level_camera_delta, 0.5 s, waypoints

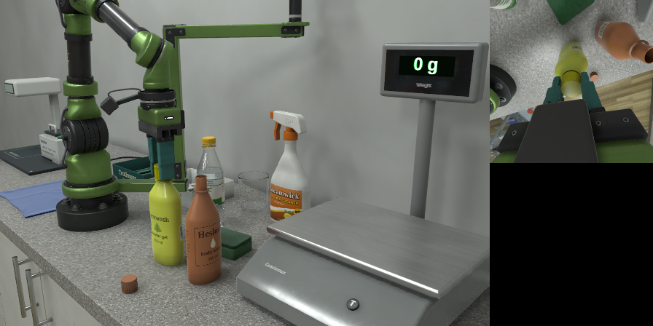R -161 239 840, 0 100 -1, 53 -1 -85, 31. Camera 429, 0 26 97, 100 2 0

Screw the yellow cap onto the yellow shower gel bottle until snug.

R499501500500501500518
